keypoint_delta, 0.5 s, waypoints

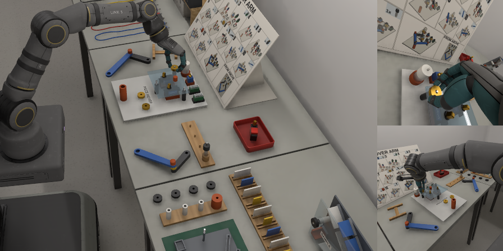R -6 1070 1353, 0 100 1, 89 0 -45, 19, tips 12 22 104, 18 53 105, 4 54 106. Camera 1134, 3 71 71, 100 -4 0

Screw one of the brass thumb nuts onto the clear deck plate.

R499500500520501499483501498t503511497i500494498m500495498
